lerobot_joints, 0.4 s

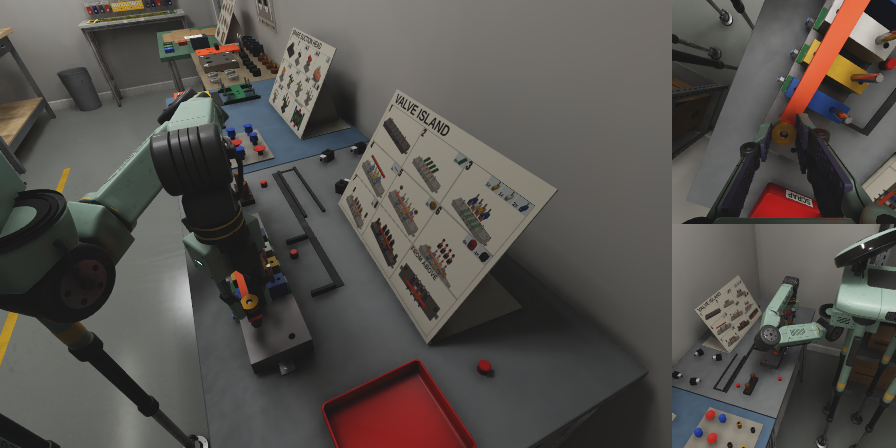R joints -52 100 58 141 59 101 147, 465 -94 98, 1 0 -100, 89 46 1, 29. Torso joints 618. Base. Camera 481 -460 517, 27 72 -64, 91 -40 -6
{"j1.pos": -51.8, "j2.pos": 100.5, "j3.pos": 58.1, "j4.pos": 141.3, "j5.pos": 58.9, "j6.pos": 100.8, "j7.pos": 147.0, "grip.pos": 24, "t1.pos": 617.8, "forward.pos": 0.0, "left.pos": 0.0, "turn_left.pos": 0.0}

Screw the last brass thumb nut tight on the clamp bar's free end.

{"j1.pos": -51.2, "j2.pos": 99.2, "j3.pos": 57.7, "j4.pos": 141.4, "j5.pos": 59.3, "j6.pos": 101.6, "j7.pos": 150.9, "grip.pos": 22, "t1.pos": 617.9, "forward.pos": 0.0, "left.pos": 0.0, "turn_left.pos": 0.0}
